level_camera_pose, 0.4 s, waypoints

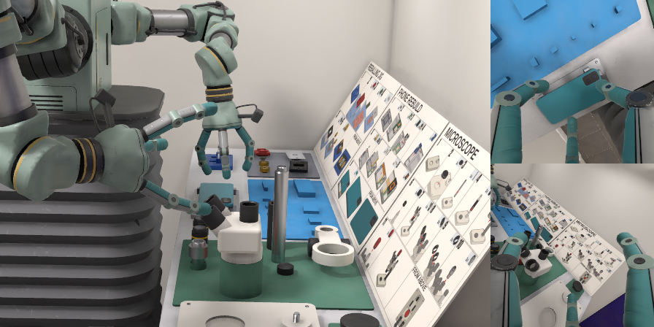R -72 284 1140, 80 7 59, 59 -3 -80, 142, tips 0 -82 147, 71 41 147, -71 41 147. L -27 462 1737, 12 99 -9, 1 -9 -100, 81, tips 0 49 147, 42 -24 147, -42 -24 147. Base. Camera 1313, 1 25 97, 100 -3 0
R482571535580507559559497420142t500500500i500500500m500500500 L493616684512599491501491400081t500500500i500500500m500500500 B500500500

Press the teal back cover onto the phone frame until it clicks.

L501606679527594480499479402084t500501500i502499500m498499500
